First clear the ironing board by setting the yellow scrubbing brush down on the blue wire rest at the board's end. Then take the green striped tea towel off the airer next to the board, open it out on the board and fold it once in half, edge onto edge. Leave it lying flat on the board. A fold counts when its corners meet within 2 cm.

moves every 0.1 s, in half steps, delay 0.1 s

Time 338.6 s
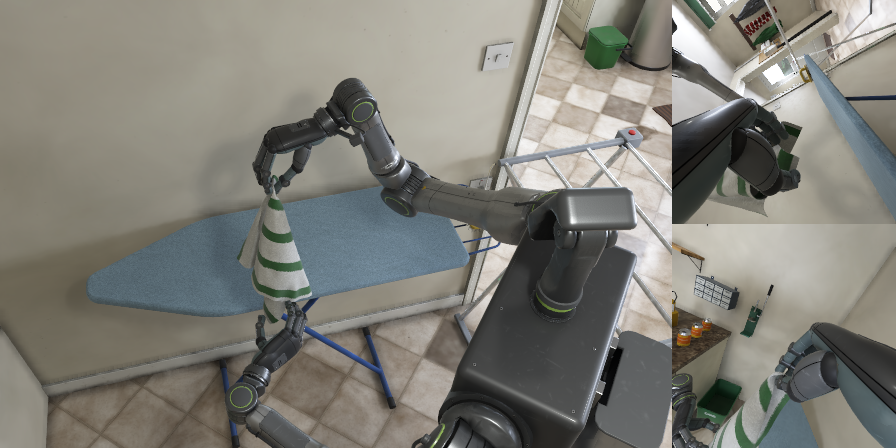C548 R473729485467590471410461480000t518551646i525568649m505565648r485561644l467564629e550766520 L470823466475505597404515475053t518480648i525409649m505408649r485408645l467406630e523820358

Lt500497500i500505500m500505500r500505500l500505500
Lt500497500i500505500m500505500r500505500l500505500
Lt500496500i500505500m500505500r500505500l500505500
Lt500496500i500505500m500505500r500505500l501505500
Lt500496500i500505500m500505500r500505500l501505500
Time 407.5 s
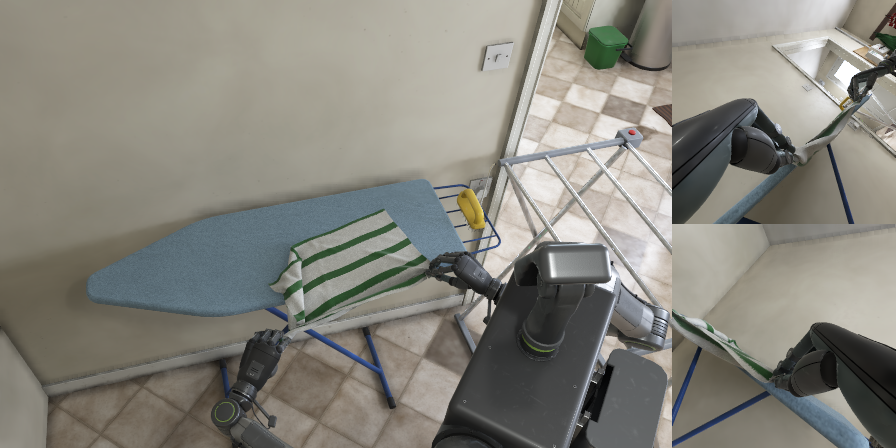C548 R577857530425551543456414526000t516549649i526561650m504562649r485556644l468559630e696822461 L472857469529547583469587462000t517451648i527440650m504441650r485443645l468440630e507839365

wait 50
Rt502507498i499496499m500500499r500503500l499503500
Rt502497499i499508501m500507500r499509501l499508500
Rt501488499i499513500m500512500r500517501l499515501
Rt502485499i499514500m501512500l500516500
Rt500488500i500512500r501508499l501510500
Rt500495500i500504499m500503500r500506500l501506499
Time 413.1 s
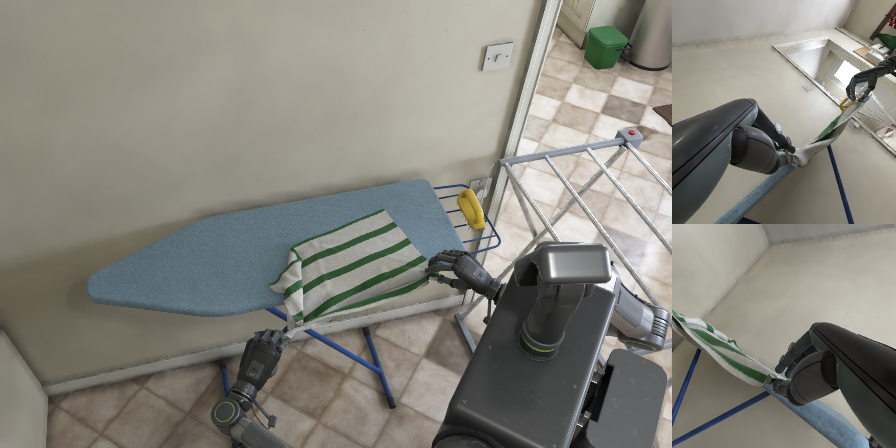C548 R577858530425551543456414526020t518537648i525575650m505575649r485573645l467576630e696822461 L472857469529547583469587462000t517451648i527440650m504441650r485443645l468440630e507839365

Rr500504500
hold
hold
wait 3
R512494488502498502500 L500500498
R522490477502496502500 L498504498
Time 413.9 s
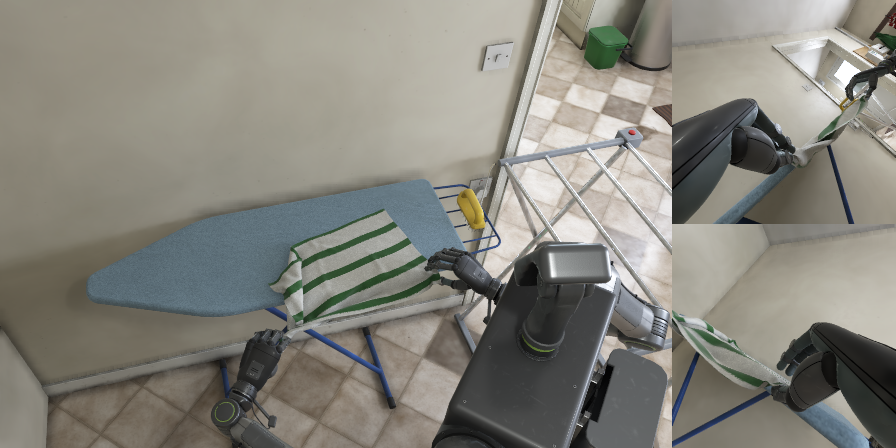C548 R577857530425550543457414526024t518534648i525577649m505576649r485577645l468580630e696822461 L472857469529547583469587462000t517451648i527440650m504441650r485443645l468440630e507839365

R525478465500494502500 L496512499
R518464460500490502500 L496520501
R493440463498486502500 L493528505
R466418469498482500500 L493536507500498500500
R441402477496478499500 L493544509
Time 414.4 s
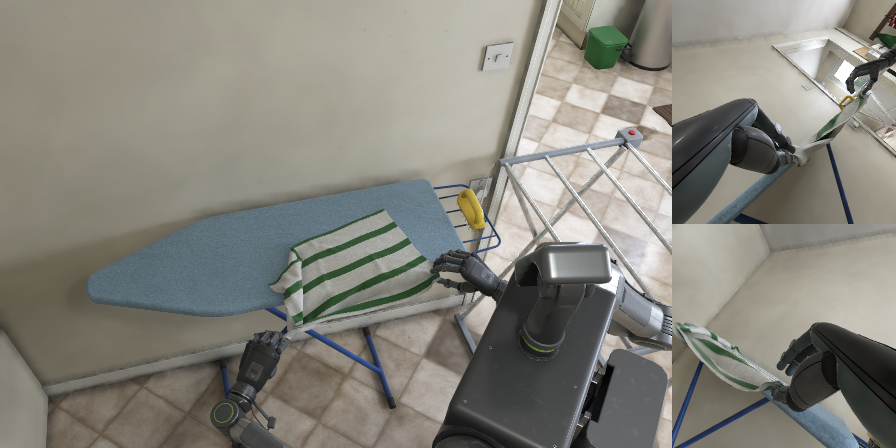C548 R580853524423550540456413524024t518534648i525577649m505576649r485577645l468580630e701818460 L471860470529547583469587462000t517451648i527440650m504441650r485443645l468440630e505838367

R424396483498476500500 L492546511498498502500
R408406493498474502500 L490542511
R393420503500474502500 L490538511495498503500
R377442514498478498500 L490530511495498503500
R372458522497484492500 L492524511493500503500
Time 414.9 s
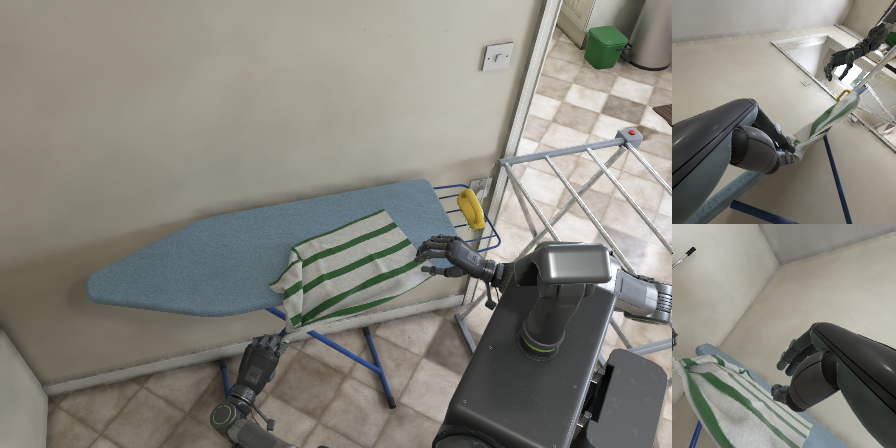C548 R565835521418551526453414518024t518535648i525577649m505576649r485577645l468580630e699814476 L469869472528548583469587461000t517451648i527440650m504441650r485443645l468440630e500833371

R394472517497488490500 L495514507
R430482510497494492500 L497508504
R461488506497498493500 L498502500498500502500
R475490506499502494500e471512520 L500500498e493492507
R477490507499502494500 L500500498
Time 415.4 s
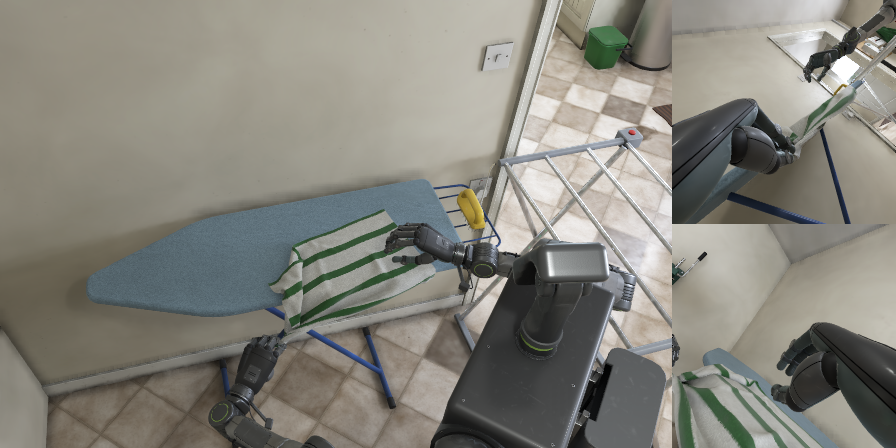C548 R545830524419555518447417516024t518535648i525577649m505576649r485577645l468580630e685822489 L468873474528550582468585459000t517451648i527440650m504441650r485443645l468440630e496829374

R475492506499502494500 L500502500498500500500
R473488508499502494500
R475490506 L500500502498500502500
R477492503499500494500
R477492503499500494500 L500500498
